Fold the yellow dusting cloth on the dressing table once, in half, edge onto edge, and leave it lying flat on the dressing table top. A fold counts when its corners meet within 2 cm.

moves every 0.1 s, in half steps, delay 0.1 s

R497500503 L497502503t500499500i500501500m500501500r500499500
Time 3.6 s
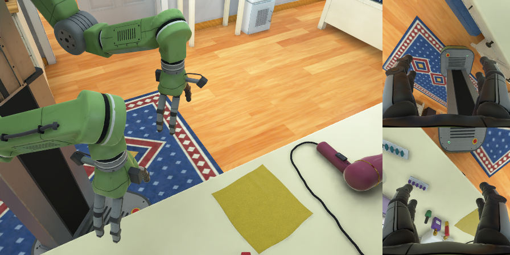C545 R465634331500600500530500595126t518426647i518574647m482574647r482426647e390591344 L490634405500600500470500405126t518574647i518426647m482426647r482574647e421590440

R511494506500494500500t500506500i500494500m500494500r500506500 L511496496500494500500t500494500i500506500m500506500r500494500
R528482510500486500500t500512500i500489500m500489500r500511500 L530482485500486500500t500488500i500512500m500512500r500488500
R547472512500482500500t500511500i500489500m500489500r500511500 L550472473500480500500t500489500i500511500m500511500r500489500
R558468514500480500500t500509499i500490499m500490499r500510499 L562468465498480499500t500491500i500511500m500511500r500489500
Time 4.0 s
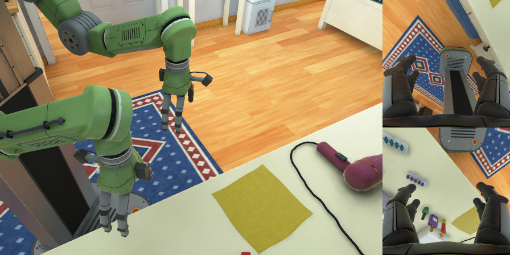C545 R470631331500600500524500597113t518435647i518565647m482565647r482435647e393590343 L494631402500600500477500403113t518565647i518435647m482435647r482565647e424590439

R568464514498478499500t500506500i500489500m500489500r500511500 L572464458498480499500t500494500i500511500m500511500r500489500
R577462516498478499500t500505500i500489500m500489500r500511500 L582462453500480500500t500495500i500511500m500511500r500489500
R583462518500478500500t500505500i500488500m500488500r500512500e559484494 L590462449498478499500t500495500i500511500m500511500r500489500e611458438
R589464518501480498500t500507500i500489500m500489500r500511500 L594466447498478499500t500493500i500511500m500511500r500489500
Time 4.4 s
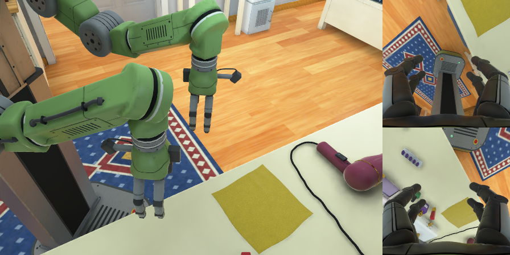C545 R486624334500600500507500600092t518444647i518552647m482552647r482448647e408585342 L511623392499600501492501400092t518556647i518448647m482448647r482552647e442585430

R593468519500480500500t500508500i500489500m500489500r500511500 L596468444498480499500t500492500i500511500m500511500r500489500
R595472520500480500500t500508500i500488500m500488500r500512500 L598470443498480496500t500492500i500512500m500512500r500489500
R593474519500480497500t500509500i500488500m500488500r500512500 L596474444498478496500t500492500i500512500m500512500r500488500
R589478518500478497500t500509500i500489500m500489500r500511500 L592478446498478496500t500491500i500511500m500511500r500489500
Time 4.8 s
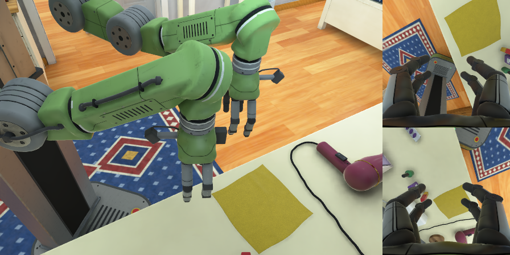C545 R506617337499600500492500600068t518453647i518538647m482538647r482462647e428577342 L533617379499600501508501400069t518547647i518462647m482462647r482538647e463577418

R581482517500478497500t500509500i500495500m500495500r500505500 L586482451497480497500t500491500i500505500m500505500r500495500
R574486516500480497500t500511500i500496500m500496500r500504500 L576486456497480497500t500489500i500504500m500504500r500496500
R563490515500480497500t500504500i500493499m500493499r500507499 L565488465498478496500t500499499i500503499m500503499r500497499
R554494513501478496500t500514497i500476493m500476493r500524493 L555492470498478496500t500490498i500517496m500517496r500482496
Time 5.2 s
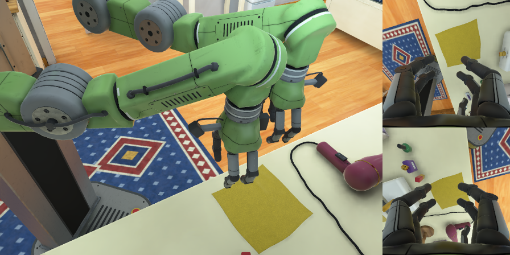C545 R524613340499600499476500597048t518466647i518530647m482530647r482470647e446571343 L551613368498600501524501403049t518534647i518470647m482470647r482530647e482568408

R542496511501478496500t500504500i500501500m500501500r500499500 L542496477498480496500t500496500i500501500m500501500r500499500
R534498509500480497500t500510498i500493498m500493498r500507498 L531498484498480496500t500496501
R524500509501480498500t500498501i500512503m500512503r500488503 L520498491498478496500t500499501e537464473
R513502506500480500500e530480488 L511500496498478499500e530466478
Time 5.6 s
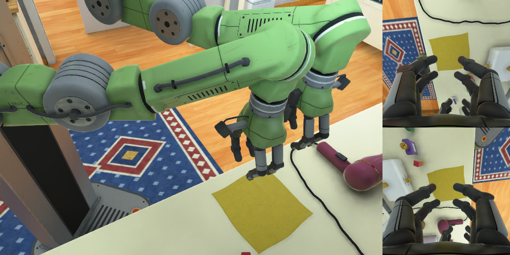C545 R534612342500600500461500592029t518475645i518520645m482520645r482480645e455566344 L561612361499600501539501408041t518530647i518474646m482474646r482527646e492560402

R506502505498478499500 L503502503498480499500i500498500m500498500e524470480
R502498504500478497500 L498498506498480499500
R497500503501486498500 L491502508498484499500
R496500502500494500500
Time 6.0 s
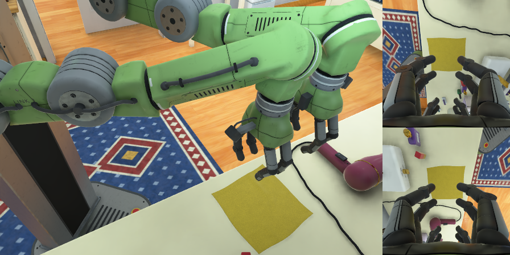C545 R536612342500600500447500585041t518471646i518529647m482529647r482471647e458564344 L564612360499600500553500415042t518529647i518471647m482471647r482528647e494558400

hold
hold
hold
R496504502 L490502510
